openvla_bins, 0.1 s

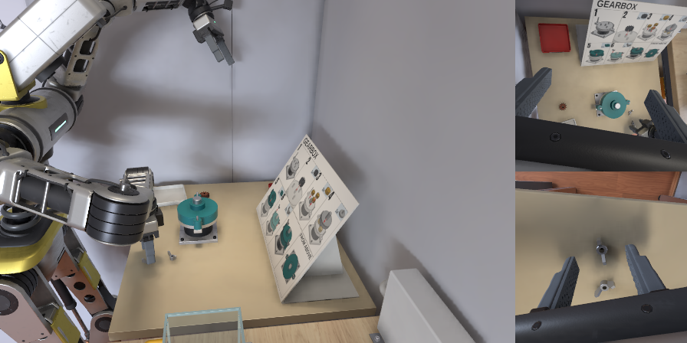R -285 209 969, -2 90 43, -44 -40 81, 56. L -97 -334 1102, 48 87 9, -18 20 -96, 110. Base. Camera 655, 3 -90 -43

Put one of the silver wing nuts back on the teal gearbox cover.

127 132 130 128 128 128 71 128 128 128 128 128 128 255 128 128 128
